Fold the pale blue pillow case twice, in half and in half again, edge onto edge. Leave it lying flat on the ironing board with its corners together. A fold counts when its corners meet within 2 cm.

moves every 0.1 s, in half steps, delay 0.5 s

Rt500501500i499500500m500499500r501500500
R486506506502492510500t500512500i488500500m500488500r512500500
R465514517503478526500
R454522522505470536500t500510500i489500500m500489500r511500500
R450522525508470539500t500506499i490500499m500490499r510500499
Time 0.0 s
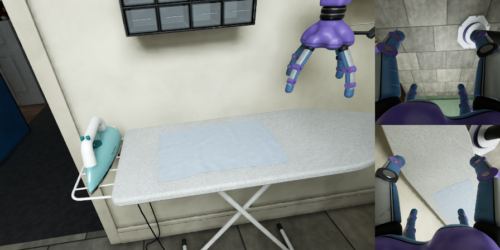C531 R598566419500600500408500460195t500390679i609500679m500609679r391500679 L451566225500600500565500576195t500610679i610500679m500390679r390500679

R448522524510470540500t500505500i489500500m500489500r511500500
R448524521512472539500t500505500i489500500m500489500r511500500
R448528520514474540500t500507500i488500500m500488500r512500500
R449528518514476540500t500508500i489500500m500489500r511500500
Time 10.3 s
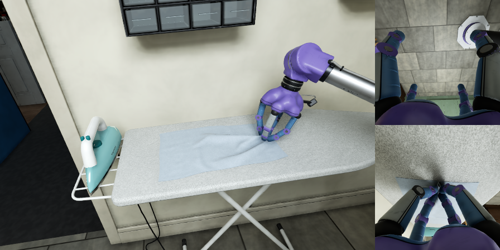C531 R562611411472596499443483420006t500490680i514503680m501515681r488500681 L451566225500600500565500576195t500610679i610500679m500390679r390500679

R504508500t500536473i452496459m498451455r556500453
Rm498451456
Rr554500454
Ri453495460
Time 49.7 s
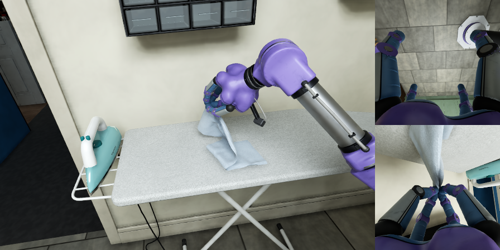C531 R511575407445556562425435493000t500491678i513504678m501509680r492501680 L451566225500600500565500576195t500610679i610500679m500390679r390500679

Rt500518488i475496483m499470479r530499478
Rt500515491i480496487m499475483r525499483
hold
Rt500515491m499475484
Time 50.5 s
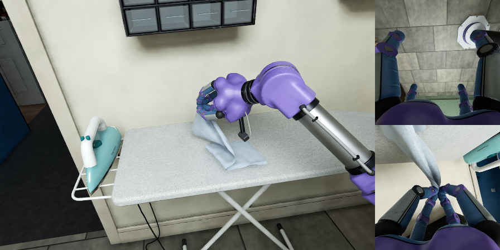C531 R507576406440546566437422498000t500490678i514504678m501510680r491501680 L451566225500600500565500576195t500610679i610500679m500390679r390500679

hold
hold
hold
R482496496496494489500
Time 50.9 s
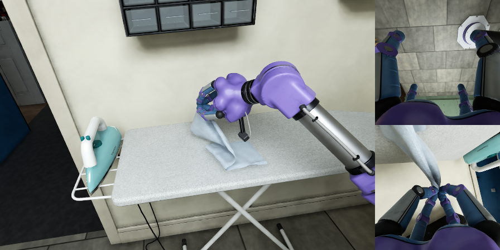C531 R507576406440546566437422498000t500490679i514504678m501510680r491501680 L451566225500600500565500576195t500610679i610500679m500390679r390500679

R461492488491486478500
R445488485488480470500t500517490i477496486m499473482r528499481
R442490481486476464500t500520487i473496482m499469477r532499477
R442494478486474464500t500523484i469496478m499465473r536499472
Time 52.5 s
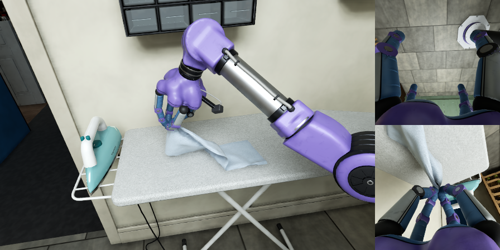C531 R478581392461590522409468473000t500491678i513504678m501509680r492501680 L451566225500600500565500576195t500610679i610500679m500390679r390500679

hold
hold
hold
hold
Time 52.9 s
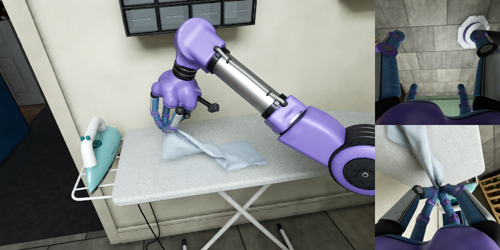C531 R477582391463591520409470471000t500491678i513504678m501509680r491501680 L451566225500600500565500576195t500610679i610500679m500390679r390500679

hold
hold
hold
hold
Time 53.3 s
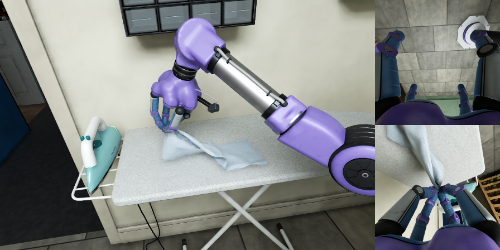C531 R477582391463591520409469471000t500490679i514503678m501509680r491500680 L451566225500600500565500576195t500610679i610500679m500390679r390500679

hold
R489512490498490499500
R476526477497480496500
R465540467495470496500
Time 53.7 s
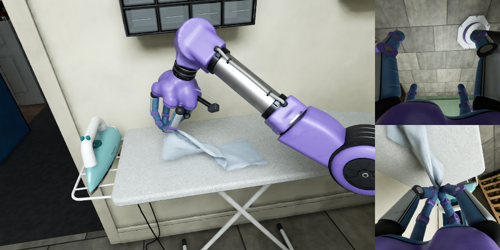C531 R477582391463591520409469471000t500490679i514503678m501509680r491500680 L451566225500600500565500576195t500610679i610500679m500390679r390500679

R458546462495466497500
R454554458492462498500t500517490i477497486m499473482r528500481
R452556452492460498500t500520487i473497482m499469478r532500477
R455554450493460497500t500523484i469497477m499465473r536500472
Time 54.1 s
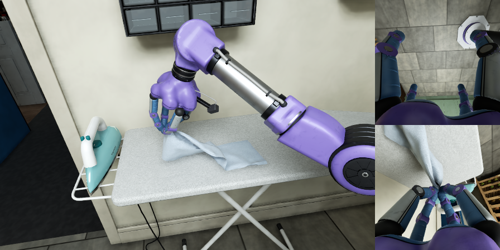C531 R474585389463591516411470465000t500490679i514503678m501509680r491500680 L451566225500600500565500576195t500610679i610500679m500390679r390500679

R465550448495462497500t500526482i465497474m499461469r540500468
R474542452494468499500t500528479i462497470m499458464r544499463
R481538457494474499500t500531476i459496465m499454459r547499458
R483530465494478499500
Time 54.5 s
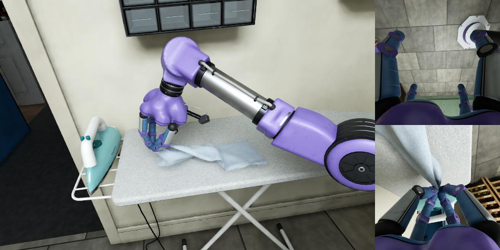C531 R465596379463593501423470444000t500490679i514503678m501509680r491500680 L451566225500600500565500576195t500610679i610500679m500390679r390500679

R486526469496482498500t500526481i464496472m499460467r541500466
R493514483498488499500t500521486i472496480m499467476r534499475
Rt500515490i479496487m499475483r526499482
R500500500t500515491i480496488m499476484r525499483
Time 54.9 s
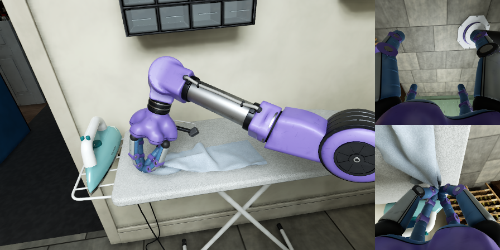C531 R459604370466593490436469430000t500491678i513504678m501509680r491501680 L451566225500600500565500576195t500610679i610500679m500390679r390500679

R500500500
Rr526500483
hold
hold
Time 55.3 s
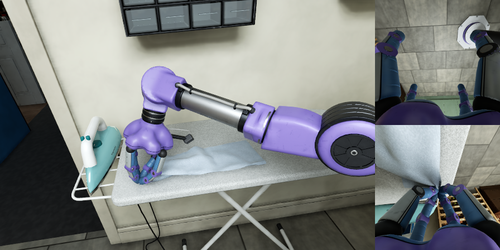C531 R457609365468593484444467424000t500490678i513503678m501509680r491500680 L451566225500600500565500576195t500610679i610500679m500390679r390500679

Rt500511493i484497490m499481487r520500486
Rt500490499i505497497m499504496r496500495
Rt500473501i528497501m499529501r470500500
Rt500463501i531498501m499535501r464500500
Rt500471501i532499503m499536502r465500502
Rt500483500i518500501r479500500
Rt500488500
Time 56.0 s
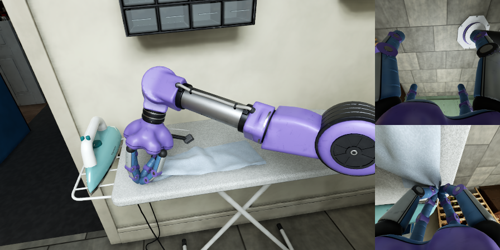C531 R457609365468593484444467424001t500489678i514502677m501509679r490500679 L451566225500600500565500576195t500610679i610500679m500390679r390500679

Rt500489501
Rt500489501
hold
Rt500491502
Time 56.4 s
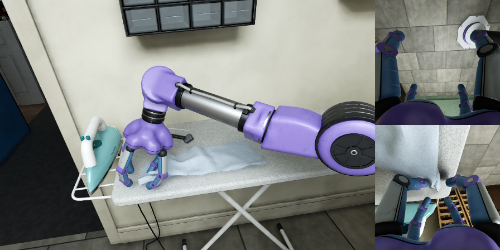C531 R457608365468593484444467424069t500457678i547500679m500546679r454500679 L451566225500600500565500576195t500610679i610500679m500390679r390500679

hold
Rt500492503
hold
hold
hold
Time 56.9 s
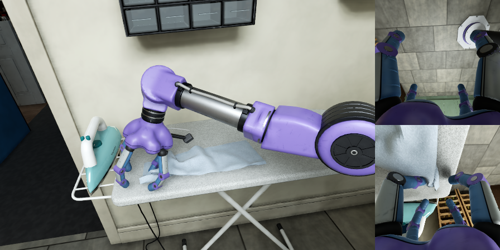C531 R457608364468593484444468424080t500450678i550500679m500550679r450500679 L451566225500600500565500576195t500610679i610500679m500390679r390500679

R502506501
R502504501t500493503
R501502503
R503498504
R504492502
R502484501t500496501
R500472500t500500499
R499462502t500505498
R504452506499508502500t500506498
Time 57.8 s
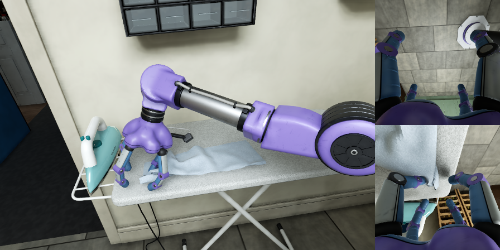C531 R457607364468593484444468424082t500449680i550500679m500550679r450500679 L451566225500600500565500576195t500610679i610500679m500390679r390500679

R512442517496524503500
R520436527495536502500
R523436531495540502500
R516450523495530502500
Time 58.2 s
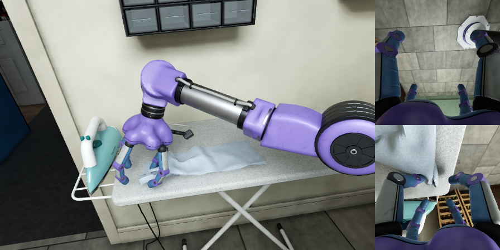C531 R457603365468593484444467424085t500445680i550500679m500550679r450500679 L451566225500600500565500576195t500610679i610500679m500390679r390500679

R506476510497514501500
R501496503
hold
hold
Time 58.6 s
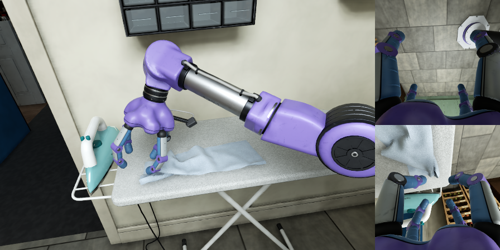C531 R460591369464592488431465436080t500450679i550500679m500550679r450500679 L451566225500600500565500576195t500610679i610500679m500390679r390500679

R506502505509476504500
R512502512519452507500
R517504515522442509500
R515504514522442509500
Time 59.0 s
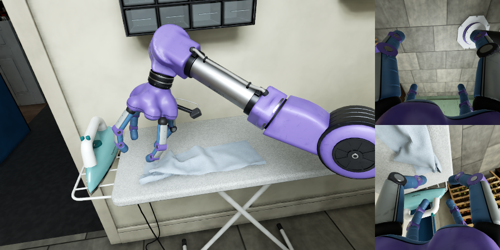C531 R461586371462592491425463444080t500450679i550500679m500550679r450500679 L451566225500600500565500576195t500610679i610500679m500390679r390500679

R515506514522444509500
R515502514522444509500
R517504515522442509500
R517504515524442509500
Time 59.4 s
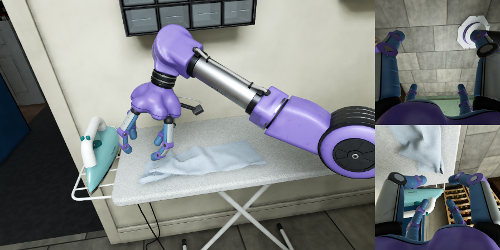C531 R463586373461591490445468423080t500450679i550500679m500550679r450500679 L451566225500600500565500576195t500610679i610500679m500390679r390500679

R515504514524444509500
R515504514524444509500
R515504516522442509500
R515504516522442509500
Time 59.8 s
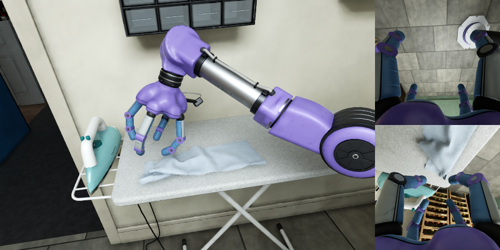C531 R467587376460591488484481403080t500450679i550500679m500550679r450500679 L451566225500600500565500576195t500610679i610500679m500390679r390500679

R515502514524444509500
R517504515524444509500
R515504514524444509500
R514504513522446509500
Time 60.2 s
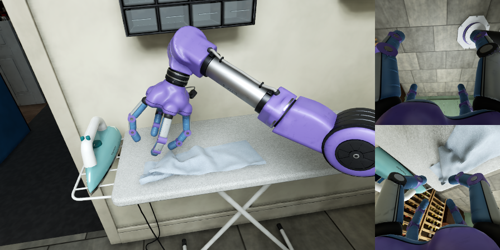C531 R470588379459590487527498404080t500450679i550500679m500550679r450500679 L451566225500600500565500576195t500610679i610500679m500390679r390500679

R510502507515466505500
hold
R500500500
hold
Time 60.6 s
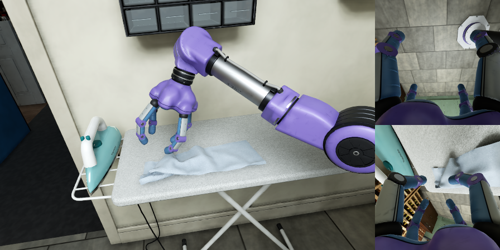C531 R473589382458590485563517424080t500450679i550500679m500550679r450500679 L451566225500600500565500576195t500610679i610500679m500390679r390500679

hold
R486506489487524496500t500512500i488500500m500487500r512500500
R474512476476548491500
R468514469473558487500t500512500i488500500m500487500r513500500
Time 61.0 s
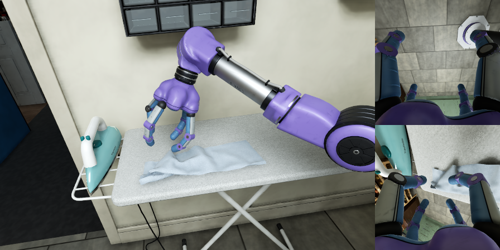C531 R475589383459590485573523436080t500450679i550500679m500550679r450500679 L451566225500600500565500576195t500610679i610500679m500390679r390500679

R469512472475560488500r506500500
R467512471475560488500t500505500i495500500m500495500r506500500
R467512471475560488500t500501499i499500499m500498499r502500499
R468510469476560491500t500508497i487500495m500487495r513500495
R469510472478560491500t500502500i497500500m500498500r502500500
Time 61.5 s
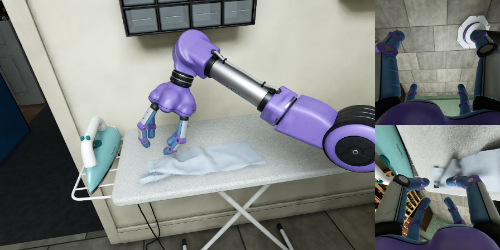C531 R470591379460590484553509416057t500461679i540500679m500538679r461500679 L451566225500600500565500576195t500610679i610500679m500390679r390500679

R469514472479562492500t500509497i488500496m500487495r513500495
R467518471481562493500t500516492i478500489m500478488r522500488
R469524467483564494500t500498502i503500502m500504502r496500502
R471524468487560496500t500492504m500512505r489500505
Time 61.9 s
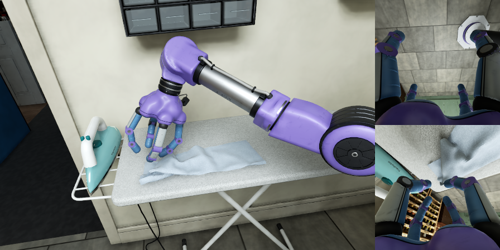C531 R463593373460591485512489401047t500466678i534500678m500532678r467500678 L451566225500600500565500576195t500610679i610500679m500390679r390500679

R482516478492538498500
hold
R500500500500502500500
R500500500
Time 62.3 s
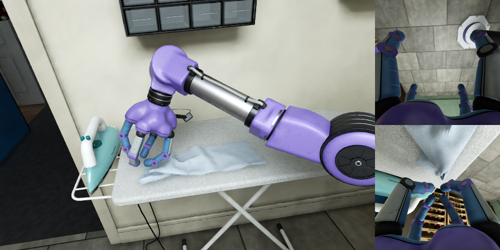C531 R458596368459591489472477407018t500479673i518500672m500516671r483500671 L451566225500600500565500576195t500610679i610500679m500390679r390500679

hold
R500514500
R500538500498498499500
R500550500499498497500
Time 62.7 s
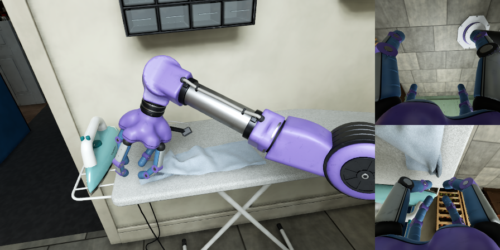C531 R454599364459591494451473417046t500467679i532500679m500532679r468500678 L451566225500600500565500576195t500610679i610500679m500390679r390500679

R502540501
R500526500
R500520500
R500514500
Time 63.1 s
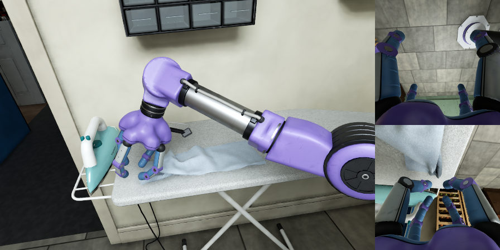C531 R454603364459591493452473417046t500467679i532500679m500533679r468500679 L451566225500600500565500576195t500610679i610500679m500390679r390500679

hold
hold
Rt500504500i495500500m500496500r504500500
R503504499
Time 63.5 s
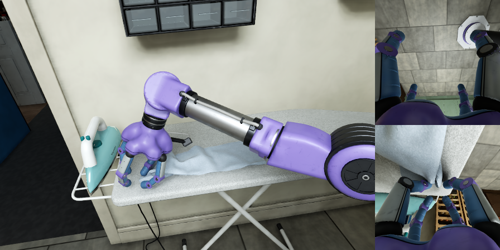C531 R454609364460592493452473417046t500467679i532500679m500533679r468500679 L451566225500600500565500576195t500610679i610500679m500390679r390500679

R503506499499500502500i495500500m500495500r504500500
R504504500t500504501i495500500m500495500r505500500
R504504500i495499500m500495500
R503506499t500503501i495499500m500495500r505500500
R501508498t500504500i494500500m500495500r505500500
